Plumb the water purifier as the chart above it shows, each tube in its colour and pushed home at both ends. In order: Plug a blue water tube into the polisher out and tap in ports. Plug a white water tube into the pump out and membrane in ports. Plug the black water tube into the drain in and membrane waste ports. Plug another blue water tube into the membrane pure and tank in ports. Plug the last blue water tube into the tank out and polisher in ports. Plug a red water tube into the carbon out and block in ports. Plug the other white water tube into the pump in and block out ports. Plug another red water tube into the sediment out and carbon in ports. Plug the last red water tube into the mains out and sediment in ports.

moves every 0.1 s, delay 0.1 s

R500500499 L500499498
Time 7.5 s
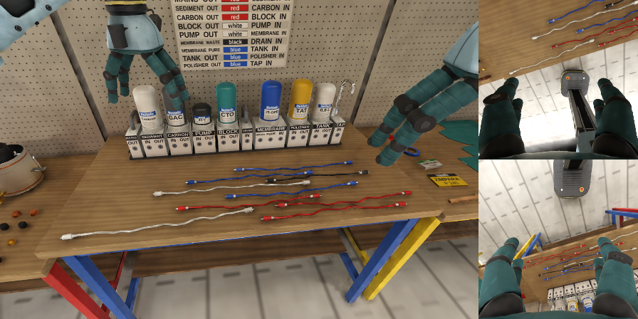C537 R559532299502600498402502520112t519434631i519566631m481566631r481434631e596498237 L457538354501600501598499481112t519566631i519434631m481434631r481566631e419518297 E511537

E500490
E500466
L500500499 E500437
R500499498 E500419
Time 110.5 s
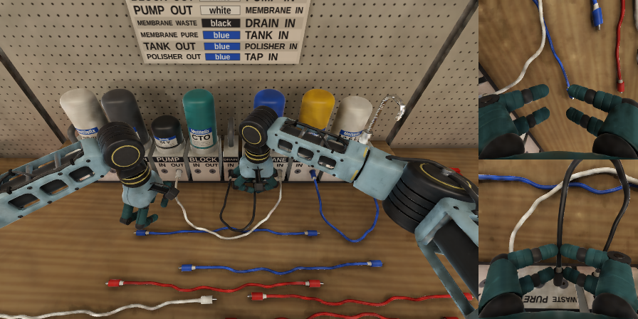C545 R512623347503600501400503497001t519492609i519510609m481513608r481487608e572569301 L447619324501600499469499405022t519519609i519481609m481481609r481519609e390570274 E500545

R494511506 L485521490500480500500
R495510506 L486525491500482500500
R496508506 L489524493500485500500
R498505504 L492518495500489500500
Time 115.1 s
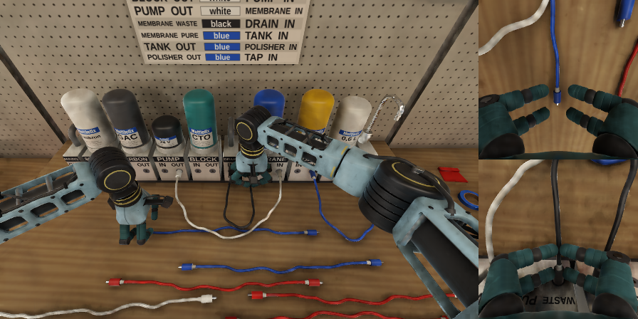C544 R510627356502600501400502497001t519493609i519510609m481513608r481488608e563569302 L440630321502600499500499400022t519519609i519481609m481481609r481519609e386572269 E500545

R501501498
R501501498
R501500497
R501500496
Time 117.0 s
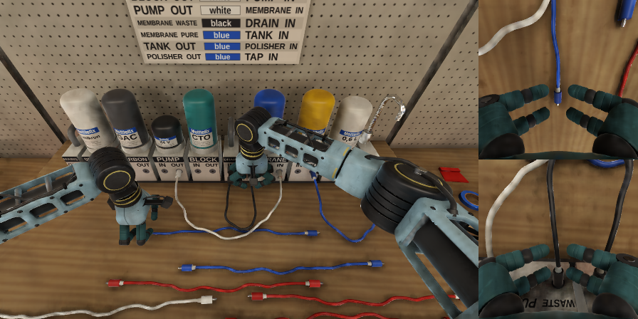C545 R510627354503600501400503497021t519481609i519518609m481519609r481481609e564569301 L440630320502600499500499400022t519519609i519481609m481481609r481519609e386572267 E500545

R502471493500506501500 Le500498502
R506469487499510501500r500499500
R512470479498514501500
R518476474498518500500
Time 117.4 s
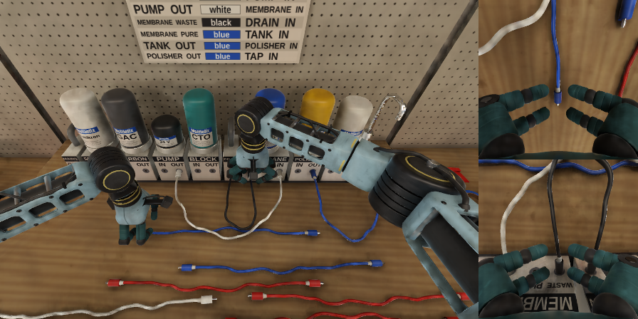C545 R510619353502600501400502502024t519480609i519520609m481520609r481480609e567566302 L440630320502600499500499400022t519519609i519481609m481481609r481519609e386571268 E500545

R521484471498520500500
R521491472498521500500
R520496474498521500500 L501499499
R519499478499521500500
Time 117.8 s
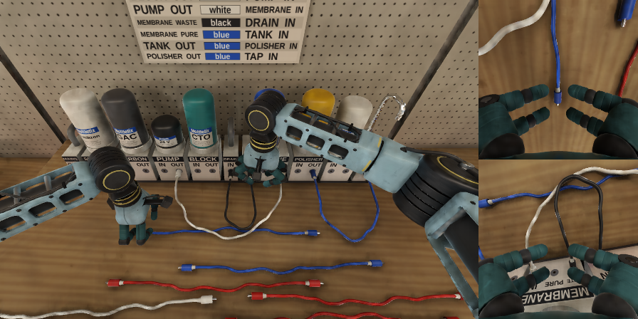C544 R516613344502600499403502523024t519480609i519520609m481520609r481480609e577565300 L440630320502600499500499400022t519519609i519481609m481481609r481519609e385571268 E500545

R519501480499521500500
R519502482499521500500
R519502483499520500500
R519502484499520500500t500501500m500499500
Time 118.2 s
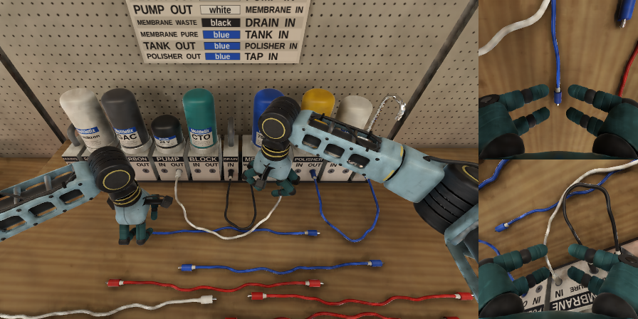C544 R522613337501600499412502547024t519480609i519520609m481520609r481480609e586567297 L440630320502600499500499400022t519519609i519481609m481481609r481519609e385571268 E500545

R519502485499520500500
R519501485499520500500
R518502485499520500500
R518503485500520500500i500499500r500501500
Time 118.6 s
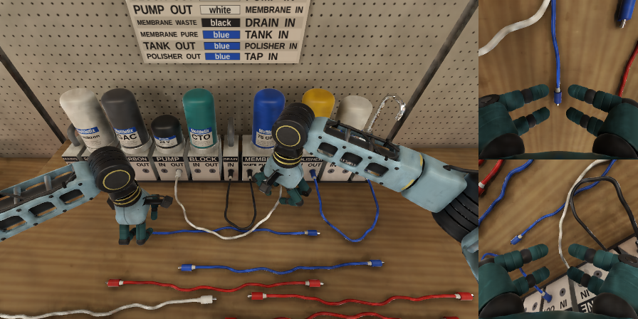C544 R527614333501600498423502563023t519481609i519520609m481520609r481480609e591568294 L440630320502600499500499400022t519519609i519481609m481481609r481519609e385571268 E500545

R518504487500521500500
R517504487500521500500
R517503487499520500500e515500490
R515504487499520500500e514499490
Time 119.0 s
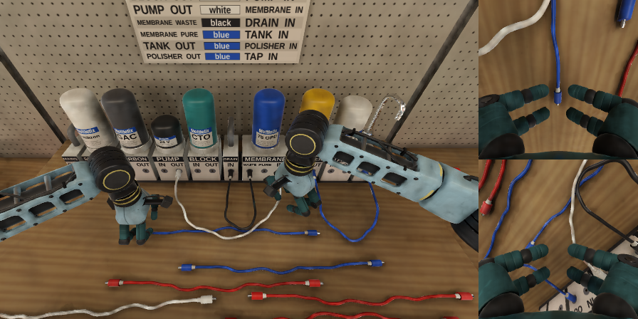C544 R532615329500600498439502579022t519481609i519519609m481519609r481481609e597570290 L440630320502600499500499400022t519519609i519481609m481481609r481519609e385571268 E500545

R514505488499520500500
R513507488500520500500
R513510489500520500500
R513513489500520500500
